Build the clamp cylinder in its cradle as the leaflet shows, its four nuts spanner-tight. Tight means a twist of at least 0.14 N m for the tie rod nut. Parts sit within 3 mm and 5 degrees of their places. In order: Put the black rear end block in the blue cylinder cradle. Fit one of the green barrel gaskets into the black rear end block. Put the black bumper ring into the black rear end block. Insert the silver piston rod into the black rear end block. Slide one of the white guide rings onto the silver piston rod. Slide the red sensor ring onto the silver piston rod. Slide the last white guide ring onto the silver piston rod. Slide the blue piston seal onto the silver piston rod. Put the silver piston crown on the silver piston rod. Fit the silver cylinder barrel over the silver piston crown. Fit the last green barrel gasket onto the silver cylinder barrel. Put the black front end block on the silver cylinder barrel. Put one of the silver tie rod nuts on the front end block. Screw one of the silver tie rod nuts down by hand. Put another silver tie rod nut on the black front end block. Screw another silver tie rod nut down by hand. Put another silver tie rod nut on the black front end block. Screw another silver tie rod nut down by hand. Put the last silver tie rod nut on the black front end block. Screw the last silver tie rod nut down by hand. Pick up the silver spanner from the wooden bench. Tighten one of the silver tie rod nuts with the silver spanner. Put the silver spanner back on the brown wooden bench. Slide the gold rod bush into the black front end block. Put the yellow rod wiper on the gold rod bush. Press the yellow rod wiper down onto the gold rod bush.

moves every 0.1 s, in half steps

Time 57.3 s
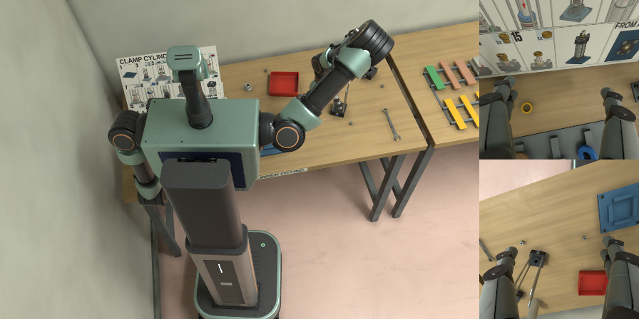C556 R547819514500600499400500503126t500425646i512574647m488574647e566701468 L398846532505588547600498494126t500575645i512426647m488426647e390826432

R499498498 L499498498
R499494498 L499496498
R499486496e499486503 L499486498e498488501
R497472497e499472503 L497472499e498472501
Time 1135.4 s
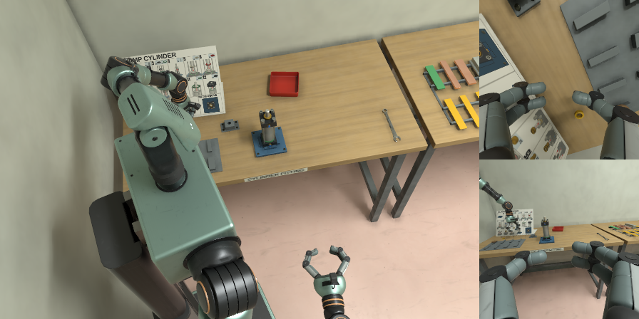C556 R532807367495502600600496506034t500474629i512525631m488525631e467780280 L407847527498600499465498406036t500527629i512474631m488474631e383729482

L414526484
L418526484
L425524486
L434520487
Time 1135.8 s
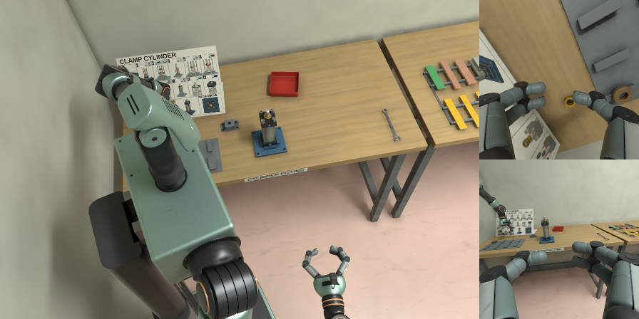C556 R532806367495502600600496506034t500474629i512525631m488525631e467780280 L392853525498600499465498406036t500527629i512474631m488474631e379732478

L441516489
L448514491
L459512491
L470516492
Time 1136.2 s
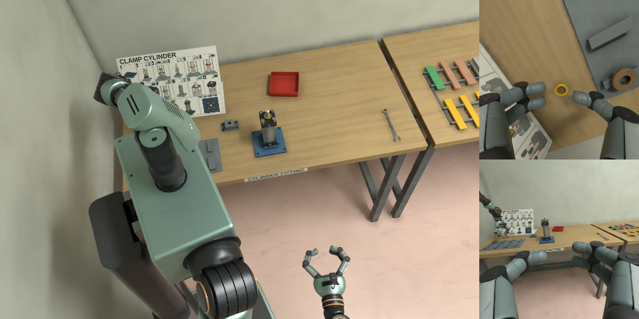C556 R532806367495502600600496506034t500474629i512525631m488525631e467780280 L381856523498600499465498406036t500527629i512474631m488474631e377736474

L477520493
L488520496
L495516498
L499510498
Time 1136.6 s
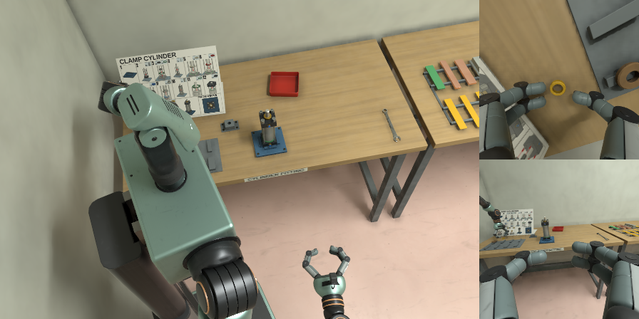C556 R532806367495502600600496506034t500474629i512525631m488525631e467780280 L378861522498600499465498406036t500527629i512474631m488474631e378742471

hold
hold
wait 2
L500500500
L502502499
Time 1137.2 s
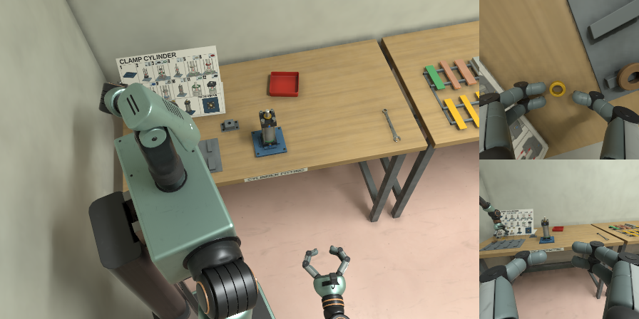C556 R532806367495502600600496506034t500474629i512525631m488525631e467780280 L378861522498600499465498406036t500527629i512474631m488474631e378743471

L502504499
L502506499
L502506499
L502506499
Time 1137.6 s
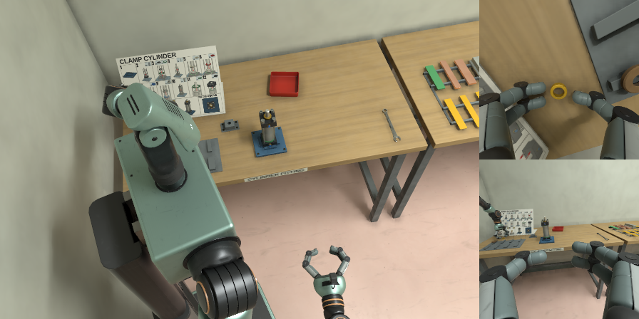C556 R532806367495502600600496506034t500474629i512525631m488525631e467780280 L378863523498600499465498406036t500527629i512474631m488474631e379746470

L502504499
L500504500
hold
hold
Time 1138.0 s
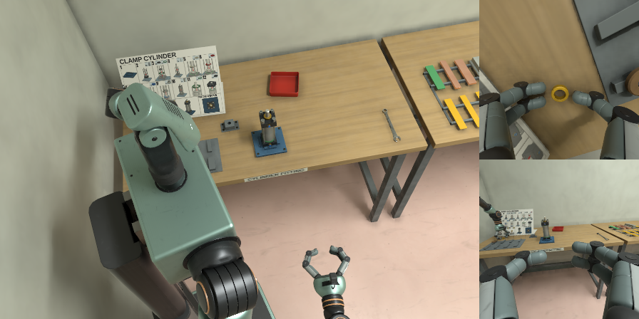C556 R532806367495502600600496506034t500474629i512525631m488525631e467780280 L378864523498600499465498406036t500527629i512474631m488474631e381748470

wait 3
Lt500491500i500509500m500509500
Lt500487500i500512500m500512500
Lt500491500i500509500m500509500
Lt500500499i500500499m500500499
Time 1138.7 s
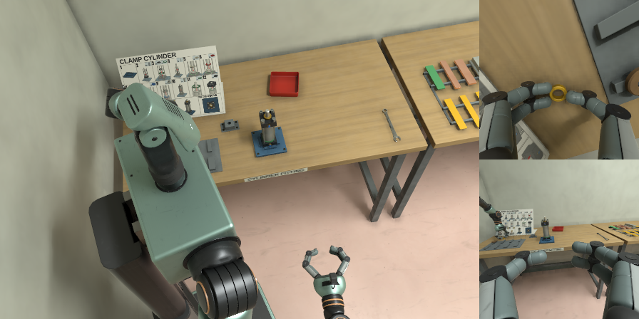C556 R532806367495502600600496506034t500474629i512525631m488525631e467780280 L378864523498600499465498406019t500518630i512482631m488482631e381747470

Lt500500498i500500498m500500498
Li500500499m500501499
Lt500498499i500502499
Lt500499501i500502501m500502501
Lt500501502i500504501m500499501
Lt500499500i500500501m500501499
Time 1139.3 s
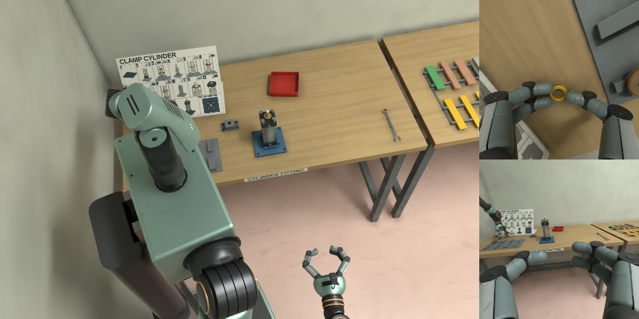C556 R532806367495502600600496506034t500474629i512525631m488525631e467780280 L378864523498600499465498406018t500518629i512484631m488483631e381747470

Lt500497499i500501499m500502499
Lt500498498i500499499m500501499
Lt500498499i500501499m500502500
hold
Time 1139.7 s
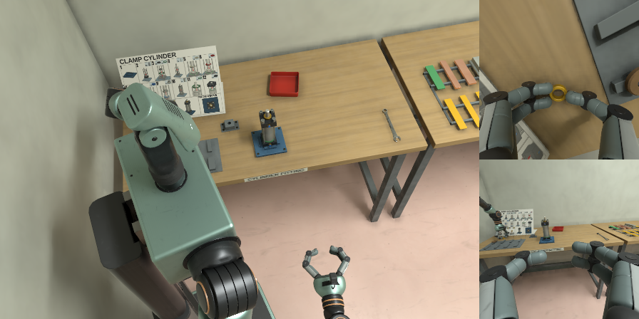C556 R532806367495502600600496506034t500474629i512525631m488525631e467780280 L378864523498600499465498406017t500518629i512483630m488483630e381747470

hold
Lt500498499
L501498497
Li500501500
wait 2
